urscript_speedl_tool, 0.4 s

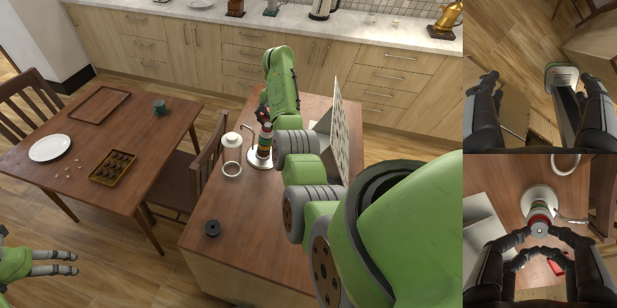R 150 596 665, 4 100 6, -85 0 52, 24, tips 18 -20 146, 18 20 146, -18 6 142, -18 -6 142. L -451 598 115, 0 100 0, 88 0 47, 126, tips 18 74 147, 18 -74 147, -18 -74 147, -18 74 147. Base. Head -28 50. Camera 800, 0 77 64, 100 0 0

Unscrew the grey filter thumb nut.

speedl(in_tool([0.013, 0.031, 0.000, -0.14, 0.01, -2.06]), a=5) # right
rq_move(237) # right
set_thumb([0.000, -0.005, 0.000]) # right
set_index([0.000, 0.008, 0.003]) # right
set_middle([0.000, 0.007, 0.004]) # right
set_ring([0.000, -0.007, 0.004]) # right
speedl(in_tool([0.000, 0.000, 0.000, 0.00, 0.00, 0.00]), a=5) # left
rq_move(0) # left
set_thumb([0.000, 0.000, 0.000]) # left
set_index([0.000, 0.000, 0.000]) # left
set_middle([0.000, 0.000, 0.000]) # left
set_ring([0.000, 0.000, 0.000]) # left
set_base([0.000, 0.000, 0.000])
set_head([0.00, 0.00])
